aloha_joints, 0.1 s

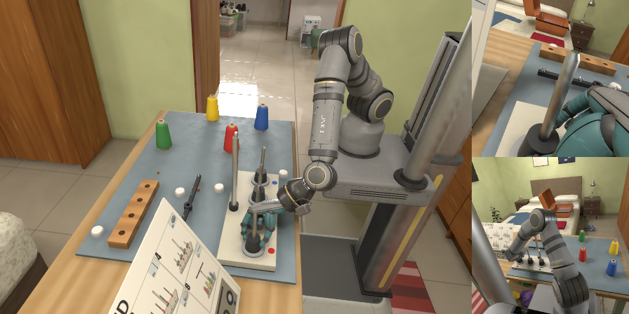R joints -33 39 35 111 -100 49 166, 368 402 66, 16 45 -88, 95 -32 1, 19, tips 15 18 105, 13 61 105, 6 38 52. Torso joints 530. Base. Camera 373 889 662, 7 -80 -59, -99 -11 3
[-0.570, 0.682, 0.604, 1.932, -1.741, 0.849, 2.893, 0.24, 0.015, 0.018, 0.105, 0.013, 0.061, 0.105, 0.006, 0.038, 0.052, 0.530, 0.000, 0.000, 0.000]

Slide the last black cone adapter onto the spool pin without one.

[-0.572, 0.686, 0.603, 1.931, -1.745, 0.849, 2.895, 0.27, 0.015, 0.015, 0.105, 0.013, 0.063, 0.105, 0.006, 0.038, 0.052, 0.530, 0.000, 0.000, 0.000]
